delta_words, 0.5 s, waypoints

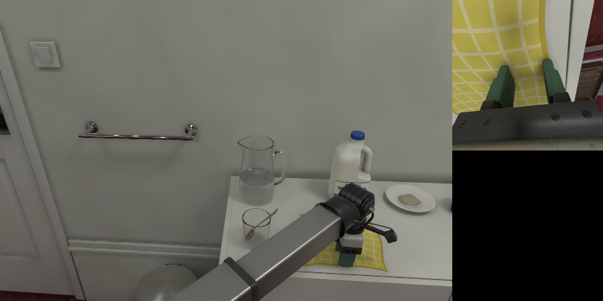R 309 742 719, -1 100 0, -12 0 -99, 41. Camera 759, -1 50 87, 100 2 0

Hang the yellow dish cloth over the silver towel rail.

R left 2 up 1 away 2 tipaway 0
